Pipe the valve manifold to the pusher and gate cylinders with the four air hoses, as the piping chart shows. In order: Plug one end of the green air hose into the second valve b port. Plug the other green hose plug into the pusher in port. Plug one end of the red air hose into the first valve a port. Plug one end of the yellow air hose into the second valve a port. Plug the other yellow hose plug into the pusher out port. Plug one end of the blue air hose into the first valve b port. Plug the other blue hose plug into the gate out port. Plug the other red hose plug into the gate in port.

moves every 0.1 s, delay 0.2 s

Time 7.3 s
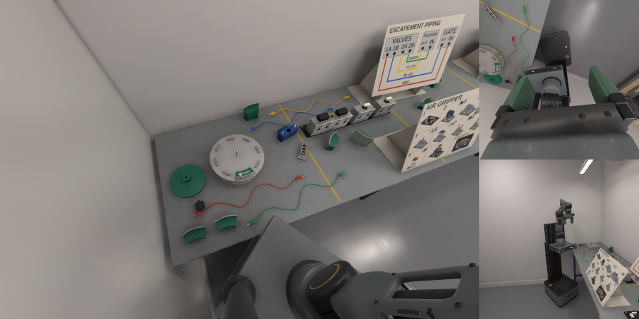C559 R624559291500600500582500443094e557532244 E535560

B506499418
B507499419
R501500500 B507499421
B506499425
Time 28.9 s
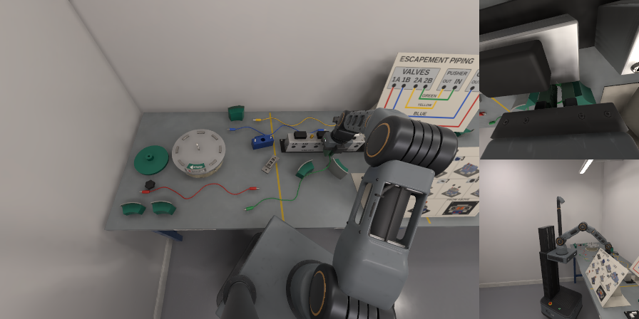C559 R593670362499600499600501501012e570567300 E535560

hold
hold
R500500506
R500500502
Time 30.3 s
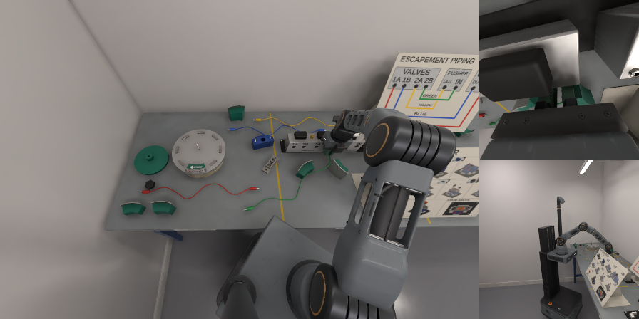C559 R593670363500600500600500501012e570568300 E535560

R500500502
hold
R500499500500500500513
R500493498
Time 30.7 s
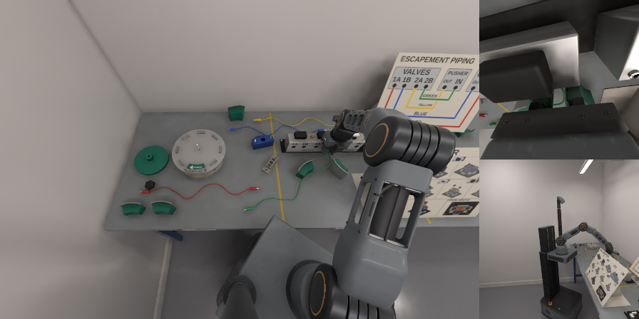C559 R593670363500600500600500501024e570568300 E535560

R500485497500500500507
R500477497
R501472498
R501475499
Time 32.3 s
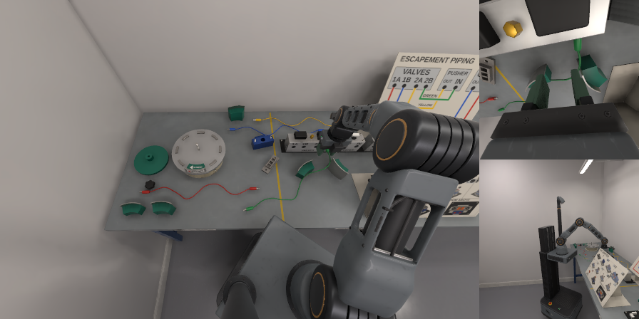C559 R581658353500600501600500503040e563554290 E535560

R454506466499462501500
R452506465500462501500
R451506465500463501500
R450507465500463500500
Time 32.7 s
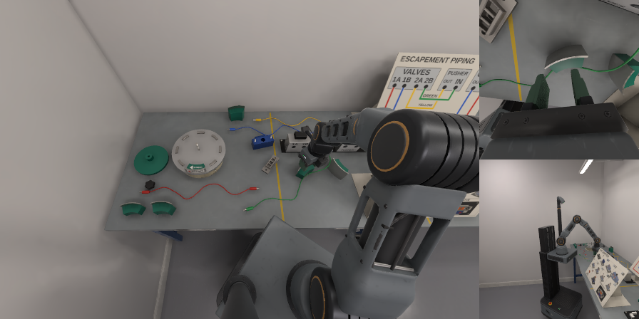C559 R561660339500600500587500549040e554547284 E535560

R451508465499463500500
R453509467499462501500
R456509469500461501500
R459509471500461501500
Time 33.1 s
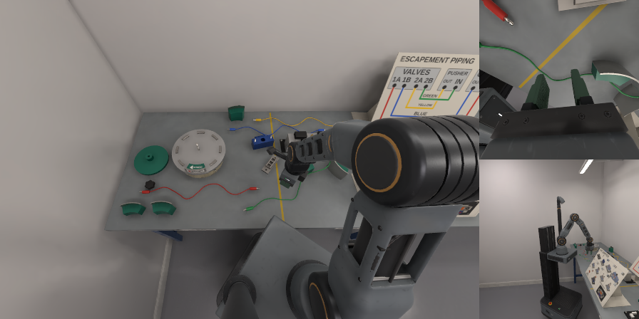C559 R540664324501600500548500588040e544543278 E535560

R462509473499463501500
R465510475499469500500
R468510477500476500500
R474508483500486501500
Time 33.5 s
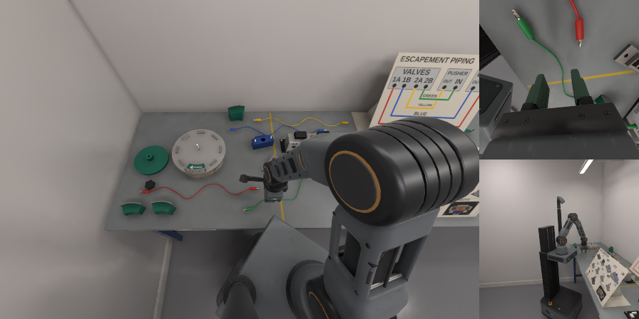C559 R522667311500600500493500600040e535542275 E535560

R482505488
R490503494
R495502497
R498501499500500500500
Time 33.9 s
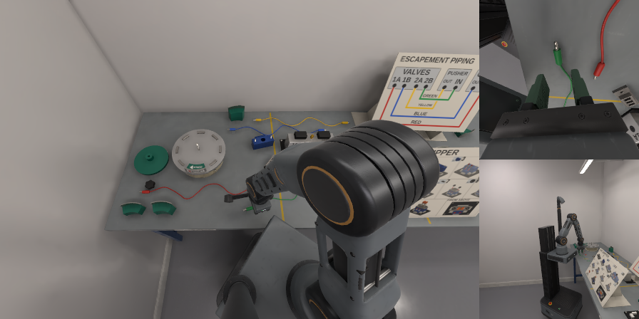C559 R511671303500600500470500596040e528543274 E535560

R500500500
hold
hold
hold
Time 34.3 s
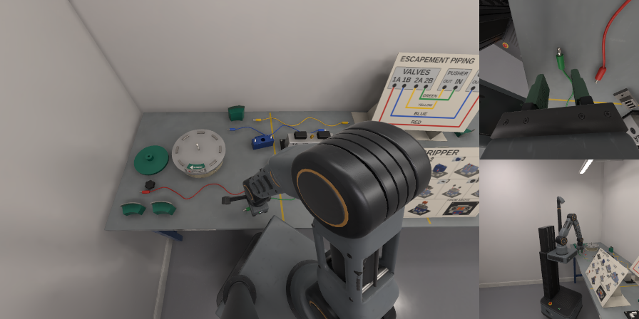C559 R510671302500600500470500596040e527543274 E535560

R497508502500501500494
R495516503501502501488
R496519503
R498516501
R499512500500500500500
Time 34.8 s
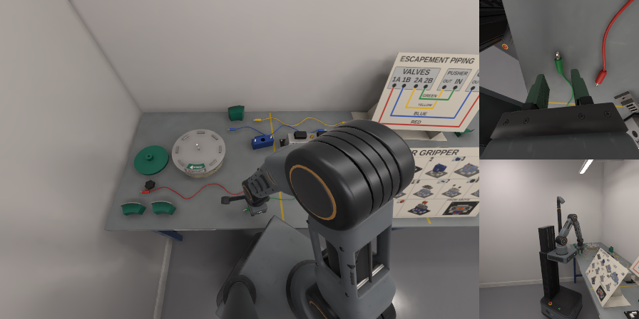C559 R509675303500600500472500596036e525546277 E535560

R500508500
R500505500
R500504500
R500503500
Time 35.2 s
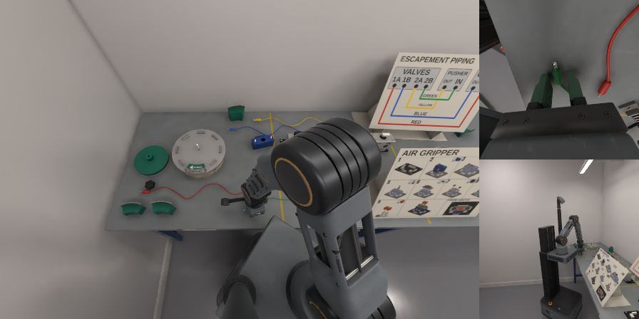C559 R508680303500600500472500596028e522550281 E535560

R500503500
hold
hold
R500501500500500500494
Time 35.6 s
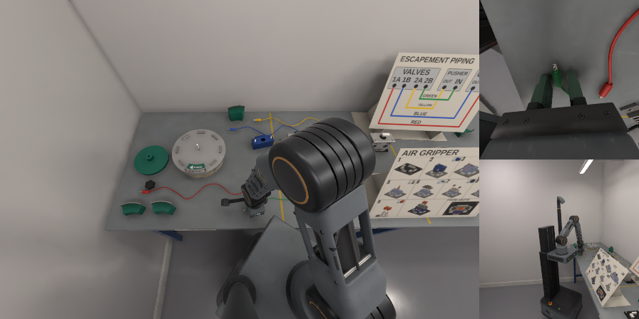C559 R508681303500600500472499596028e521550282 E535560

R500499500500500500472
hold
hold
hold
hold
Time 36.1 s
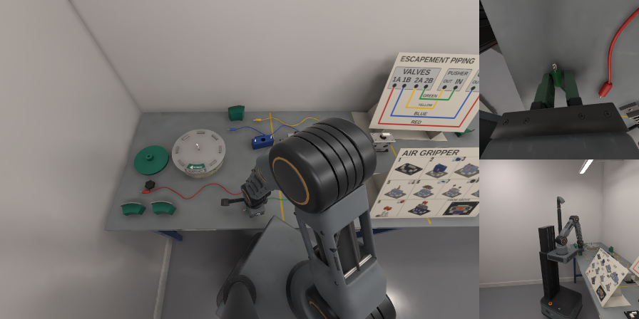C559 R508681303500600500472499596016e521550281 E535560

hold
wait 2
R502489500
R503477501500501500500
R506464503500507500500
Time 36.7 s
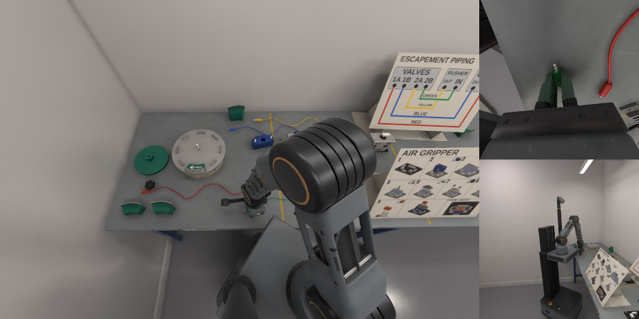C559 R508681303500600500472499596012e521550281 E535560

R510455505501514500500
R514446507502519500500
R519442509502522500500
R529445514502527499500
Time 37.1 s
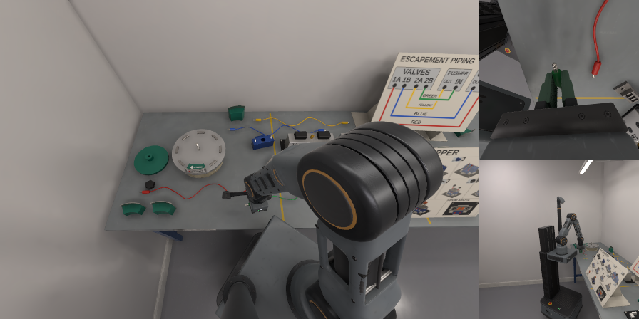C559 R511667304499600501482499598012e530541271 E535560

R539454519502531499500
R550469524502530499500
R557482527502527498500
R561492529502524498500
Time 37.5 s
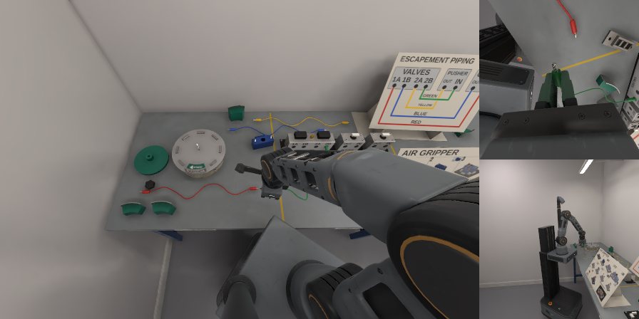C559 R523644310500600505521495598012e542533253 E535560

R562499529502522498500
R563504528502522498500
R562507528502522497500
R562510528501522497500
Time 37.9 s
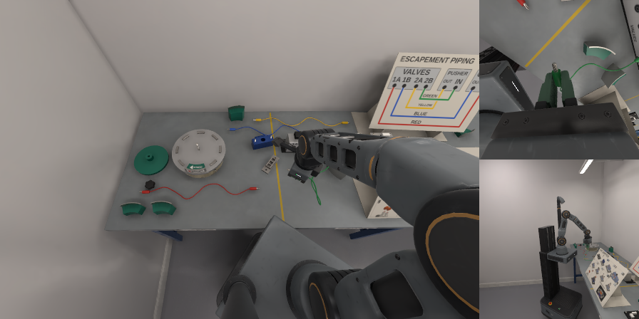C559 R548639322503600507554493584012e548533255 E535560

R562512528501523497500
R562514528502524497500
R562516528502525497500
R561519527501525497500
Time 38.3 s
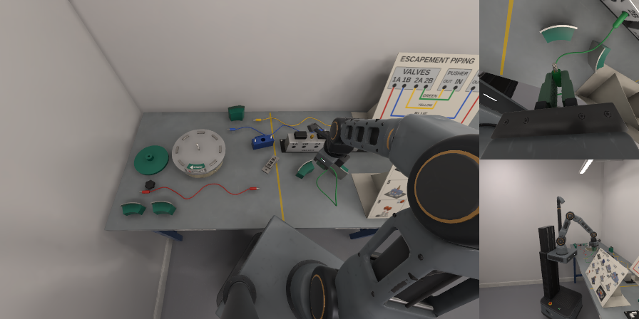C559 R574643334508599506578490562012e555538268 E535560

R560522526501524497500
R558524526501522497500
R557525525501520497500
R551526523501517498500
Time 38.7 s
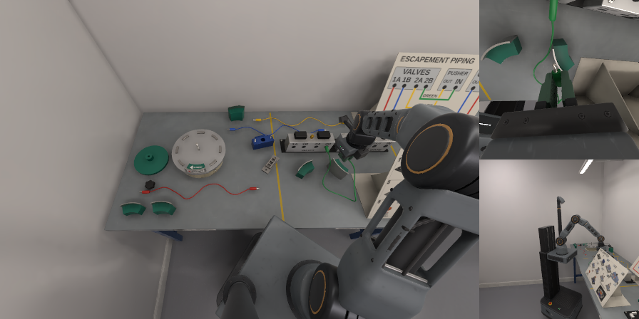C559 R599650345513599503594486530012e567548282 E535560

R542524518501515498500
R529519513501509498500
R518515508
R510510504
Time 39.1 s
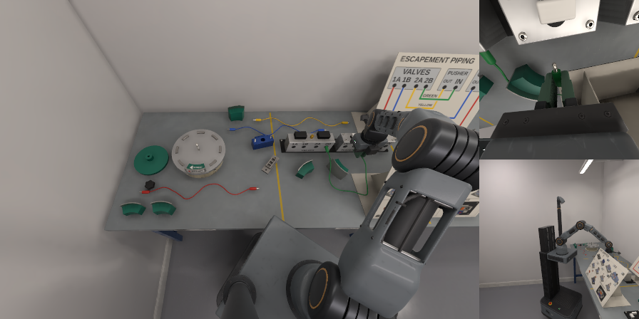C559 R620660354516599500599484505012e578563293 E535560

R505505502500500500500
hold
hold
hold
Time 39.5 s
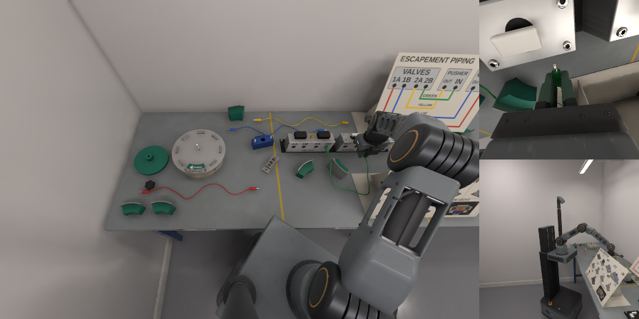C559 R626664357517599500598483502012e582569295 E535560

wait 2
R502507501
R503514502
R503515504
R502509505
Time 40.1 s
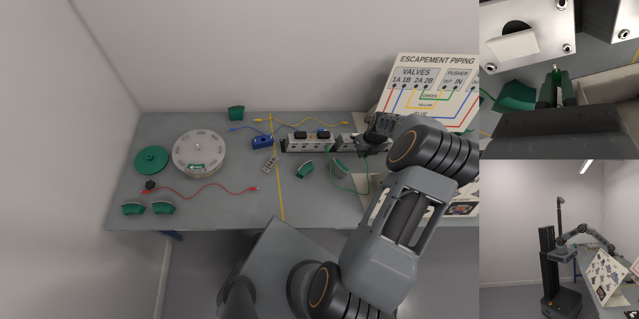C559 R626666357517599500599483502012e582570296 E535560

R501504506
R500501506
R500501506
R500500506
